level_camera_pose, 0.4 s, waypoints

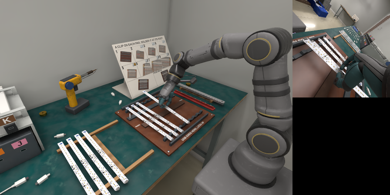R 92 406 585, -1 100 0, -73 -1 -69, 5, tips 15 26 91, 15 50 92, 6 37 54. Base. Camera 450, 1 52 85, 100 -2 0
R523601396499600500427499431005t500500500i500500500m500500500 B500500500

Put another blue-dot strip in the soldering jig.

R524605398500600500427500432000t500504498i501496498
